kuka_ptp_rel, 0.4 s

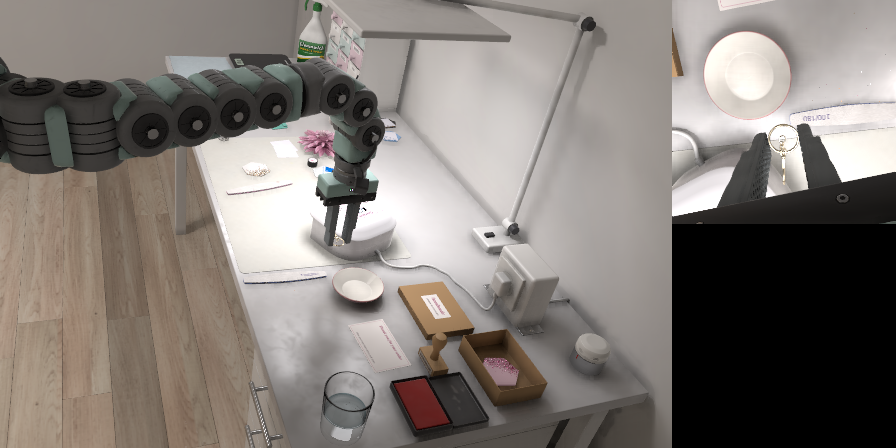R joints 34 31 -25 0 3 -31 99, 758 24 106, -1 0 -100, -99 -10 1, 29. Torso joints 282. Base. Camera 305 -936 851, 35 75 -56, 93 -33 14

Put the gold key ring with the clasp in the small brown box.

PTP_REL {A1 -0.01, A2 -0.01, A3 -0.05, A4 0.01, A5 0.02, A6 0.00, A7 0.10}
GRIP(23.1)
SET_base({forward 67.1, left -90.9, turn_left 0.08})
